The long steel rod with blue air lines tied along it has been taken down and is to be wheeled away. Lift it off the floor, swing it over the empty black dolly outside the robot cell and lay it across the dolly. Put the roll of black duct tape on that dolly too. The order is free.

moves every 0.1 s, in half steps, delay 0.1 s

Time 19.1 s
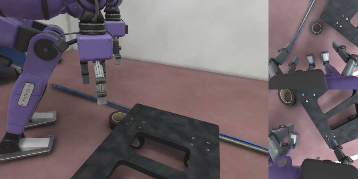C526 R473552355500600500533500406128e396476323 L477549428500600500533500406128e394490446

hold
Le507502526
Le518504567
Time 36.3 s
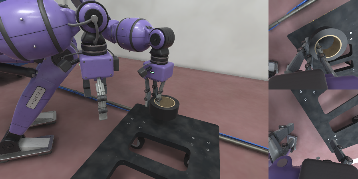C526 R473564355500600500533500406128e393511329 L524582389499600500578501438016e462510443

L511546493
L502536501
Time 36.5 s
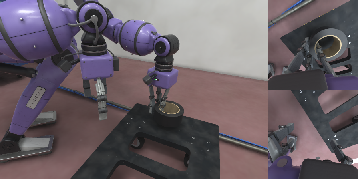C526 R473564355500600500533500406128e393511329 L526587388499600500579500438016e463509441

L501518503
L501506503
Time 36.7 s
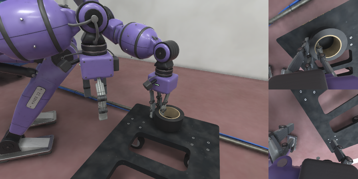C526 R473564355500600500533500406128e393511329 L526591388500600500579500438016e463509439

hold
hold
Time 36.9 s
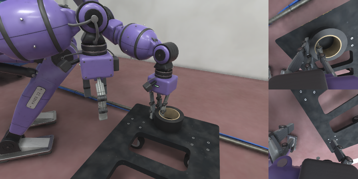C526 R473564355500600500533500406128e393511329 L527592387500600499579499438016e463509439

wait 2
L500500500500498500526
hold
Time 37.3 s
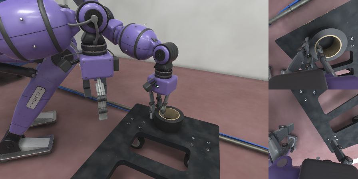C526 R473564355500600500533500406128e393511329 L526592388500600499579499438016e463509439

hold
hold
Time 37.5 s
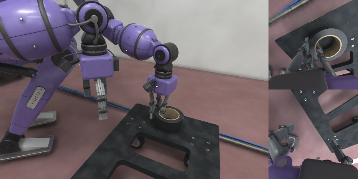C526 R473564355500600500533500406128e393511329 L526592388500600500579500439017e463509439

hold
hold
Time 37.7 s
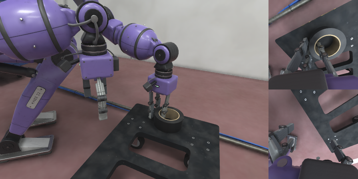C526 R473564355500600500533500406128e393511329 L527592387500600499579499439036e463509439

L498490499
L498474499
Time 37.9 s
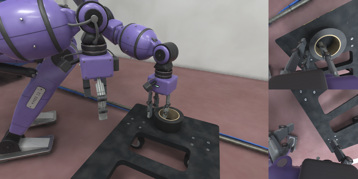C526 R473564355500600500533500406128e393511329 L526591388500600499579499439042e462509440

L498458499
L497448501
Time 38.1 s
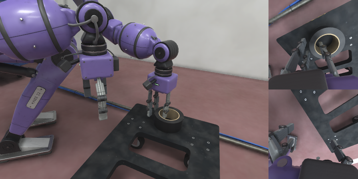C526 R473564355500600500533500406128e393511329 L526589387501600499579499439042e462510440

L499444502
L501444503e509498516
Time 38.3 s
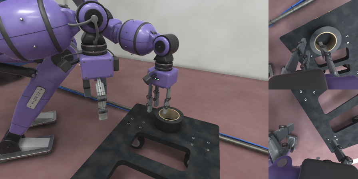C526 R473564355500600500533500406128e393511329 L526583388501600499579499439042e462511442

L501458503
hold
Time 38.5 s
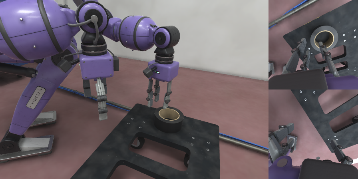C526 R473564355500600500533500406128e393511329 L526576388501600499579499439042e463511445

L500498500
hold
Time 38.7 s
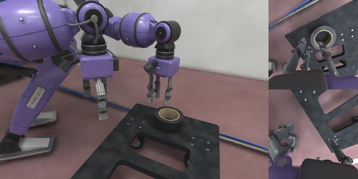C526 R473564355500600500533500406128e393511329 L526574388501600499579499439042e463511445

hold
R501500503500500500460 L486502516500510500528
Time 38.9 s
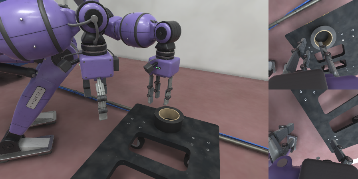C526 R473564355500600500533500406128e393511329 L526575388500600499579499439042e463510445

R505502504500502500460 L468506535500518500500
R508502507500502500460 L455512554500524500500
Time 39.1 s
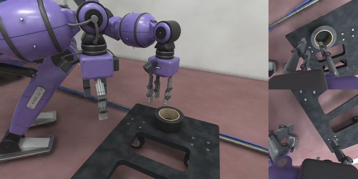C526 R473564355500600500533500406128e394512329 L524575391500600499576499435042e460513449

R512504513500504500500 L448516562500530500500
R519506519500506500460 L440518572499534502500
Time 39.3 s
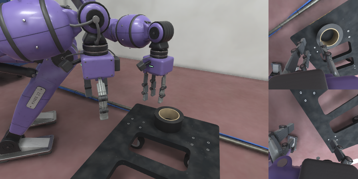C526 R474564355500600500532500405124e394512329 L520576395501600499571499430049e458515453

R527508525500508500460 L434520576501536503500e453520589
R545510541503512499472 L433520576502536501500e453514591
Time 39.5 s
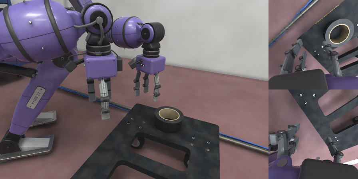C526 R476565358500600500529500404079e398516332 L512578405501600499559499419070e450519467

R559514559503518499500 L433520574499536502500e451508589
R571514574503522499500 L435522575499536502500e450502586
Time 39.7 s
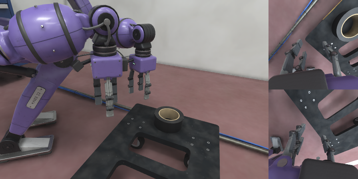C526 R480566362500600501526501403062e401518335 L506579411501600500550499414070e447520472

R575510580503524499500 L435522575501538503500e451496582
R577506581503524499500 L436524577502538501500e451488584
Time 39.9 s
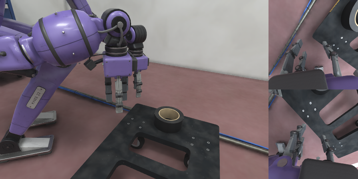C526 R490568372501600502515502401062e414526346 L497582421501600499534499406070e438520486

R575504580503524499500 L438528580500536500500e450482586
R574504584503524499500 L436530579499536502500e449476584
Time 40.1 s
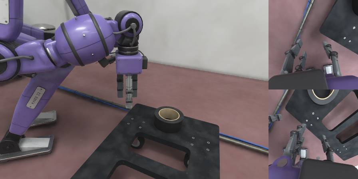C526 R497568378501600503508503400062e419528350 L492584428501600500524499403070e436519491

R572506583503524499500e581512552 L436530579499536502500e449472577
R573510581503524499500e582506538 L436532579499536502500e450466574
